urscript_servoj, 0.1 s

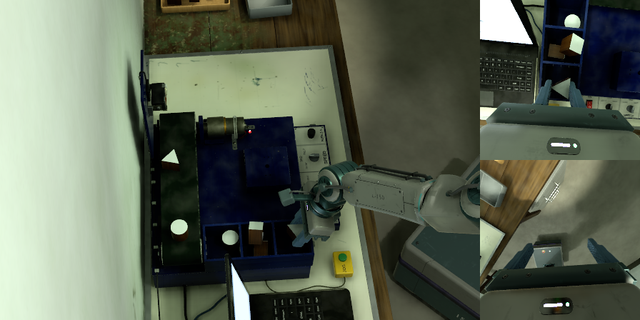R joints 48 0 68 0 -116 0, 724 -239 1111, 0 0 -100, 0 -100 0, 110. L joints -40 72 93 45 -40 66, 331 680 902, 24 24 -94, 71 -70 0, 33. Torso joints 943. Camera -93 1339 2386, 36 -41 -84, -75 -66 0
servoj([0.8379, 0.0013, 1.1802, 0.0007, -2.0170, 0.0000]) # right
rq_move(0) # right
servoj([-0.7004, 1.2529, 1.6304, 0.7890, -0.7011, 1.1569]) # left
rq_move(178) # left
set_torso([0.943])

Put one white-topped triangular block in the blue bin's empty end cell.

servoj([-0.6739, 1.2144, 1.6181, 0.7769, -0.7174, 1.1253]) # left
rq_move(186) # left
